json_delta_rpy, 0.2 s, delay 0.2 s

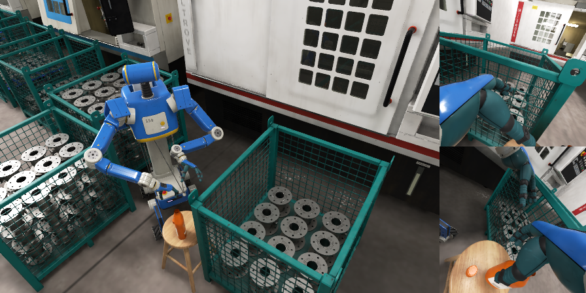R 527 -72 716, 0 0 -100, 19 98 0, 72, tips 15 4 125, 24 90 126, 6 90 125. L 515 89 781, 74 -33 -58, -41 -91 0, 96, tips 15 12 123, 21 -106 124, 4 -106 125. Base. Camera 1862 -199 2148, -73 27 -63, 39 92 -6

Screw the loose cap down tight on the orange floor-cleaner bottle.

{"right": {"position": {"x": 0.0, "y": 0.3, "z": -17.9}}, "left": {"position": {"x": -0.5, "y": -0.2, "z": -17.9}}}
